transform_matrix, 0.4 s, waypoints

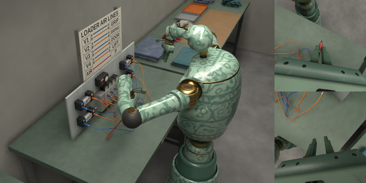R 402 -334 223, 15 14 -98, 71 -71 0, 26. L 315 265 185, -35 -7 -93, -21 98 0, 11. Base. Camera -256 1420 1234, 36 -74 -57, -89 -45 1
right matrix: 0.691 0.709 0.145 0.402 0.694 -0.706 0.143 -0.334 0.204 0.002 -0.979 0.223; gripper: 0.026
left matrix: -0.912 -0.206 -0.354 0.315 -0.193 0.979 -0.071 0.265 0.362 0.003 -0.932 0.185; gripper: 0.011
base: 0.000 0.000 0.000

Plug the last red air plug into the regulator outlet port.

right matrix: 0.691 0.708 0.146 0.402 0.694 -0.706 0.142 -0.334 0.204 0.003 -0.979 0.223
left matrix: -0.708 -0.681 -0.184 0.336 -0.659 0.732 -0.171 0.252 0.252 0.000 -0.968 0.215; gripper: 0.007
